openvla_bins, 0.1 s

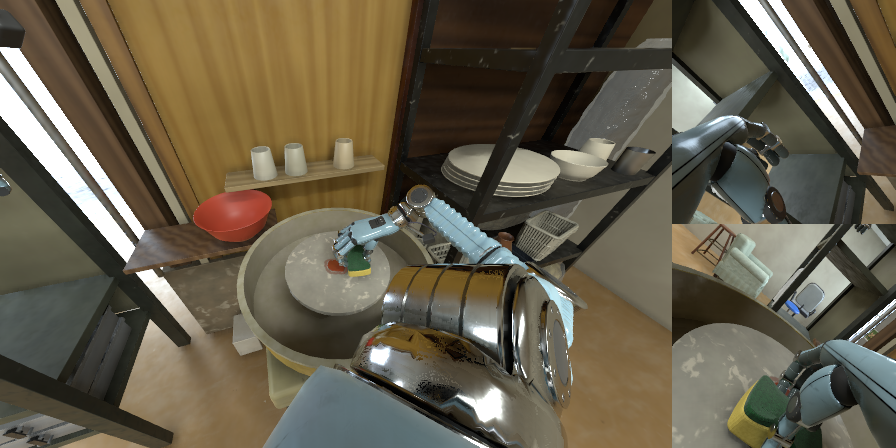R 56 103 652, -6 76 64, -99 6 -16, 50, tips 16 51 128, 25 118 127, 6 117 127, -11 113 123, -28 115 106. L -459 -66 286, 0 78 62, 89 29 -36, 108, tips 16 -23 126, 25 -155 127, 6 -155 127, -11 -156 122, -28 -156 103. Camera 579, 0 -78 -62

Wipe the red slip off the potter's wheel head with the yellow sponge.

125 128 128 128 128 128 111 128 128 128 128 128 128 128 128 128 128 128 128 128 128 128 128 128 128 128 128 128 255 128 128 128 128 128 128 128 128 128 128 128 128 128 128 128
